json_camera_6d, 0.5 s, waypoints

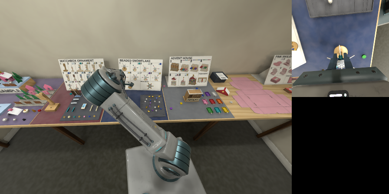R -188 2 811, 0 67 74, 3 74 -67, 20. Base. Camera 712, 0 -66 -75
{"arm": {"position": [-0.188, 0.002, 0.811], "rotation": [0.999, -0.022, 0.026, 0.034, 0.744, -0.667], "gripper": 0.020}, "base": [0.000, 0.000, 0.000]}

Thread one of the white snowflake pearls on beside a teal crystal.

{"arm": {"position": [-0.174, -0.003, 0.805], "rotation": [0.999, -0.022, 0.028, 0.035, 0.745, -0.666], "gripper": 0.020}, "base": [0.000, 0.000, 0.000]}
